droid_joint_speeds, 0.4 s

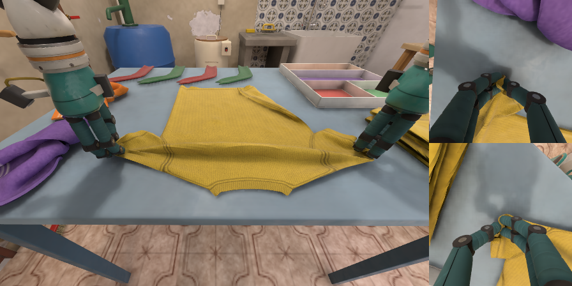R joints 103 70 -123 109 -84 48 105, 413 -303 25, 0 -1 -100, -59 80 -1, 0, tips 0 -7 144, 12 7 145, -12 6 145. L joints 107 55 -123 109 -83 46 84, 415 200 24, 0 0 -100, 95 31 0, 0, tips 0 9 147, 12 -6 148, -12 -4 148. Torso joints 485. Base. Head 0 41. Camera 192 0 229, 75 0 -66, 0 -100 0

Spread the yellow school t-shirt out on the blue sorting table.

[0.00, -0.02, 0.01, 0.01, 0.00, 0.00, 0.03, 1.00, 0.000, -0.016, 0.005, 0.000, 0.014, 0.003, 0.000, 0.015, 0.003, 0.00, -0.02, 0.01, 0.00, 0.00, 0.00, 0.02, 1.00, 0.000, 0.021, 0.005, 0.000, -0.019, 0.004, 0.000, -0.020, 0.004, 0.000, 0.000, 0.000, 0.000, 0.00, 0.00]
